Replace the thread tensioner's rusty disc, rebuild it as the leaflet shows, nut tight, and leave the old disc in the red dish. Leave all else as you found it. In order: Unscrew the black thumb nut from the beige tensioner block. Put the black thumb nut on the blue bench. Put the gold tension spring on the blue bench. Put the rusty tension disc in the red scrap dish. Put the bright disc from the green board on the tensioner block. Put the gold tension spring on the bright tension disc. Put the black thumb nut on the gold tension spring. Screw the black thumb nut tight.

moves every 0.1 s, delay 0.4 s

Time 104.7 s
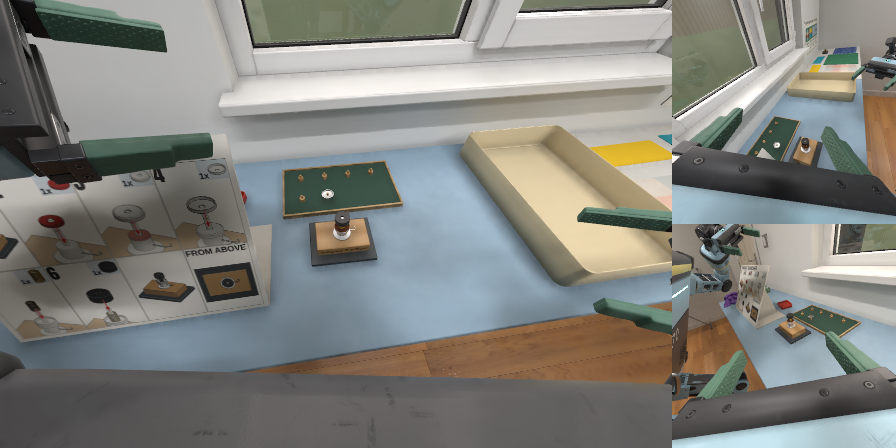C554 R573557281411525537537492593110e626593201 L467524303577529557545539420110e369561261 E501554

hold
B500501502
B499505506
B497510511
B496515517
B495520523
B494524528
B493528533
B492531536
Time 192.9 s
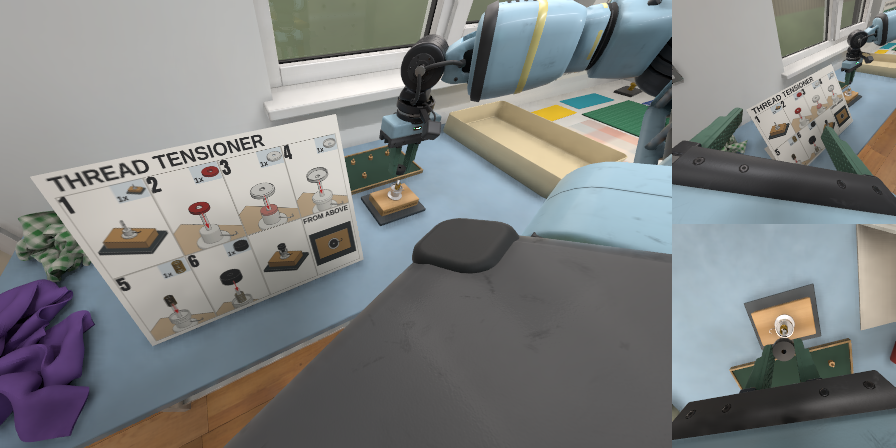C550 R537584363501600500408500462028e602514326 L427525260517529594588539473110e385562162 E458550

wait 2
R501501497
R502502494
R502502493
R501503493
R500503496
R500504498
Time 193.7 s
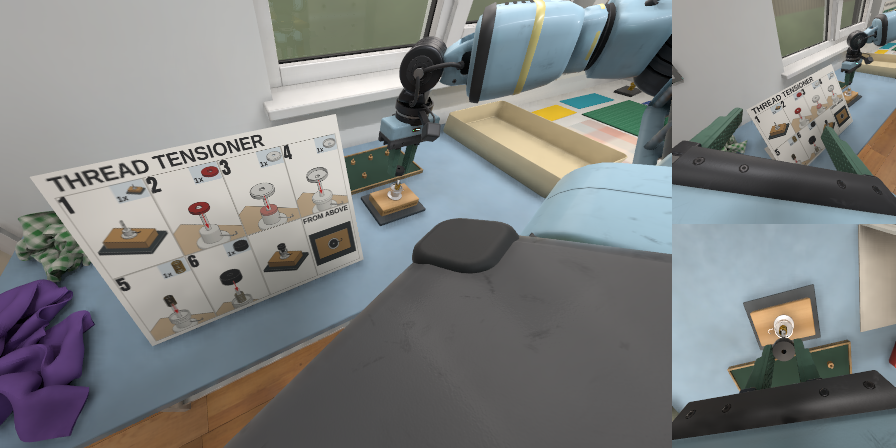C550 R537584362500600500408500462028e603514326 L427525260517529594588538473110e385562162 E458550

R501504499
R501504500
R500504500
R500505500
R500504500
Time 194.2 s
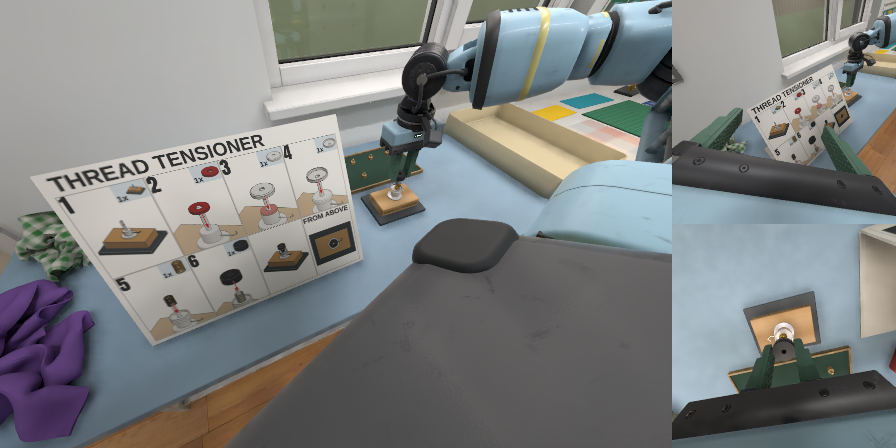C550 R537586360500600500408500462028e604516325 L427525260517529594588538473110e385562162 E458550

R500502500
R500501500
hold
hold
R500500500500522500500
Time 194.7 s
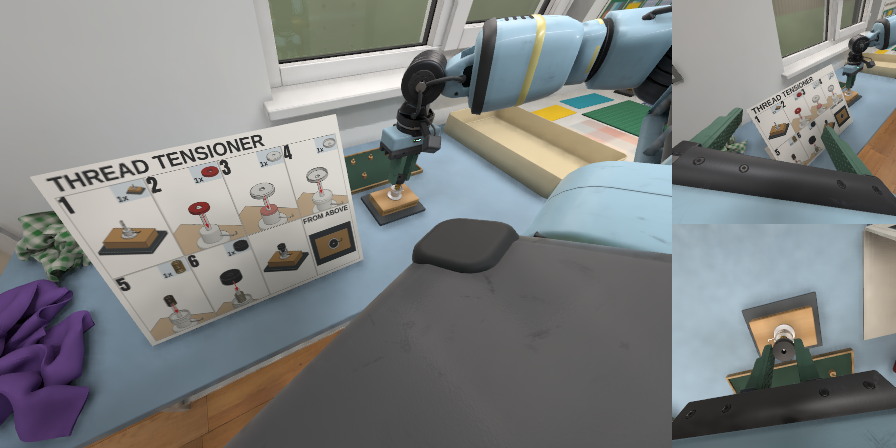C550 R537588360500600500408500462028e604516326 L427525260517529594588538473110e385562162 E458550

R500500500500544500500
R500500500501552500500
R500500500501552499500
R500500500500553499500
R500500500500553500500
R500500500501553499500
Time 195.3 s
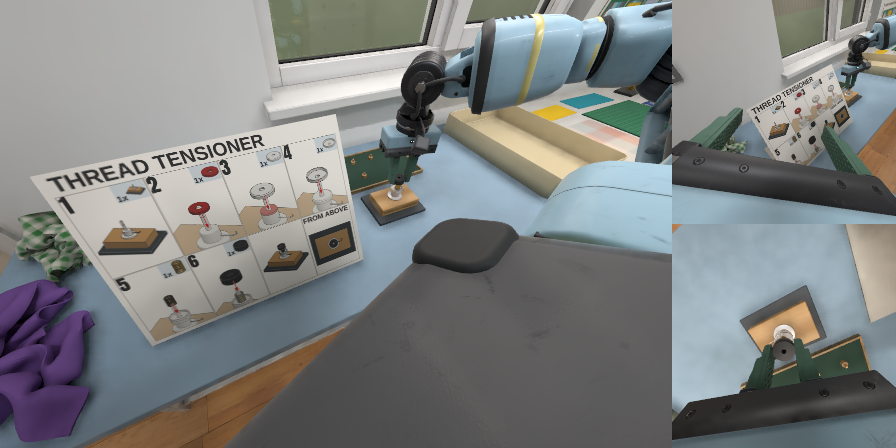C550 R537588360500600500401500512028e604514325 L427525260517529594588539473110e385562162 E458550

R500500500501553499500
R500500500501553499500
R500500500500553500500
R500500500501553500500
R500500500501553499500
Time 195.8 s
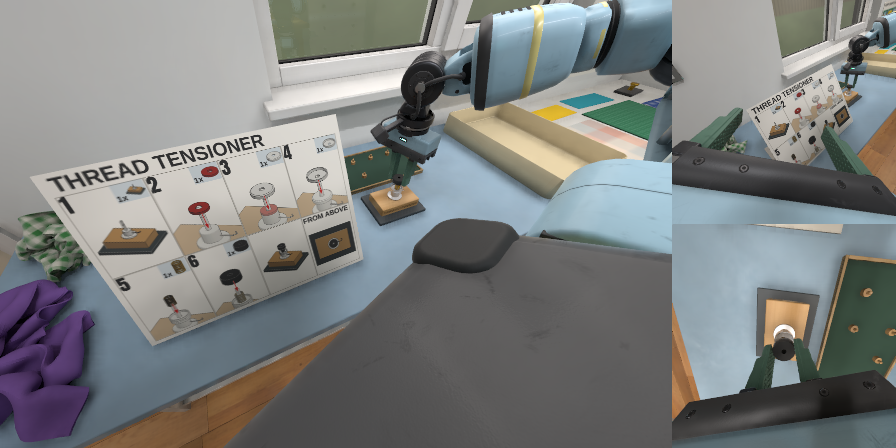C550 R537588360500600500448500585028e601508325 L427525260517529594588539473110e385562162 E458550

R500500500501553499500e488482496
R500500500501553500500
R500500500501553499500
R500500500501552499500e483480496
R500500500501553499500
